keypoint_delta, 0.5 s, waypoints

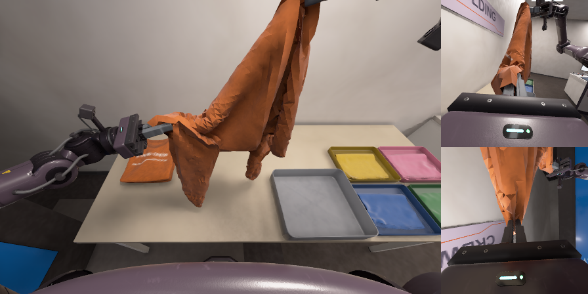R 145 37 334, -78 36 51, -55 0 -84, 4. L -135 278 305, 96 -14 25, 25 -4 -97, 3. Base. Head 0 50. Camera 847, 0 77 64, 100 0 0

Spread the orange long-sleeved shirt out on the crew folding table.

R525566510495507488501507494 L485414502500534513494534521 B500500500 E498500
